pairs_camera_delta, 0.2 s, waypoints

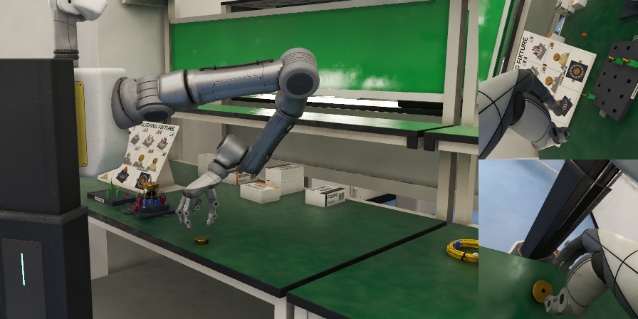R -115 182 1559, 1 99 13, -93 6 -37, 49, tips 13 18 134, 25 83 135, 7 84 135, -11 43 71. L -607 -29 2068, -13 76 64, -91 16 -37, 10, tips 15 -32 134, 17 -70 135, 7 -47 80, -11 -44 71. Base. Camera 515, 0 -98 -18

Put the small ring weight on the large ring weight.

R: position x=+6 y=+6 z=-1 rotation rx=+0.6 ry=-1.9 rz=-0.4 grip=-1 thumb thumb_x=+0 thumb_y=+0 thumb_z=+0 index index_x=+0 index_y=+0 index_z=+0 middle middle_x=+0 middle_y=+0 middle_z=+0 ring ring_x=+0 ring_y=+0 ring_z=+0 | L: position x=-1 y=+0 z=+1 rotation rx=-0.5 ry=-0.6 rz=+0.1 grip=+1 thumb thumb_x=+0 thumb_y=+0 thumb_z=+0 index index_x=+0 index_y=-1 index_z=+0 middle middle_x=+0 middle_y=+0 middle_z=-1 ring ring_x=+0 ring_y=+0 ring_z=-1 | base forward=+0 left=+0 turn_left=-0.1
